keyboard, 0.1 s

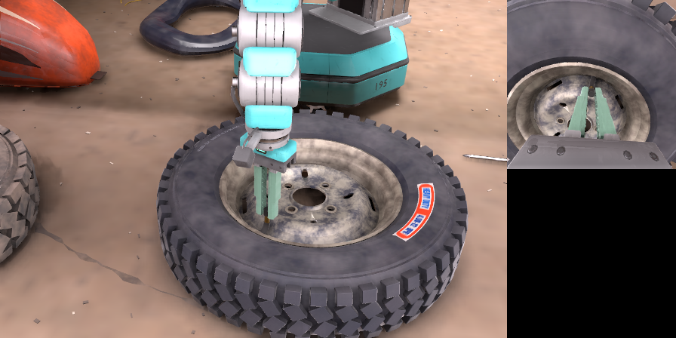R 26 593 741, 1 100 0, -84 0 54, 11. Camera 714, 0 57 82, 100 -1 0

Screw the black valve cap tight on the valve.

> a1 e4 x2
